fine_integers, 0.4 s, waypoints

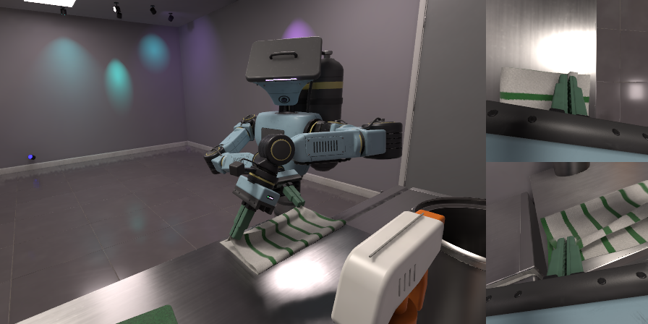R 343 358 946, 21 91 -35, 98 -22 0, 2. L 587 387 950, 51 -9 -86, -18 -98 -1, 2. Camera 913 848 1262, -59 -77 -25, -79 61 -3
34313,35793,94563,-16579,-13276,-11535,243,58651,38740,94995,29760,-2766,8243,218

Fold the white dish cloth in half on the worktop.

34196,35818,93885,-16522,-13430,-11495,486,58592,38443,94292,29754,-2774,8258,498
